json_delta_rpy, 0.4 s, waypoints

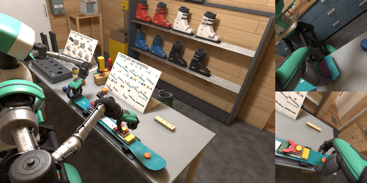R 432 -297 177, 1 1 -100, 100 1 1, 41, tips 15 19 124, 24 74 126, 6 75 125, -10 41 66, -21 39 59. L 330 265 58, -1 3 -100, 97 26 0, 67, tips 15 -6 125, 24 -88 126, 7 -88 126, -10 -40 62, -21 -39 58. Base. Camera 121 -866 817, 45 71 -55, 86 -50 5

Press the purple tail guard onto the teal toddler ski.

{"right": {"position": {"x": -0.1, "y": 0.0, "z": 0.1}, "grip": 0.43, "thumb": {"thumb_x": 0.0, "thumb_y": 0.1, "thumb_z": 0.0}, "middle": {"middle_x": 0.0, "middle_y": -0.4, "middle_z": 0.0}, "ring": {"ring_x": -0.1, "ring_y": -0.1, "ring_z": -0.8}, "little": {"little_x": 0.2, "little_y": 0.1, "little_z": 0.0}}, "left": {"position": {"x": 0.2, "y": 0.0, "z": 16.8}, "thumb": {"thumb_x": 0.1, "thumb_y": 0.1, "thumb_z": 0.0}, "index": {"index_x": 0.0, "index_y": -0.2, "index_z": 0.0}, "middle": {"middle_x": 0.0, "middle_y": -0.2, "middle_z": 0.0}, "ring": {"ring_x": 0.0, "ring_y": 1.0, "ring_z": 3.0}, "little": {"little_x": -0.1, "little_y": 0.7, "little_z": 2.2}}, "base": {"forward": 0.0, "left": 0.2, "turn_left": 0.0}}
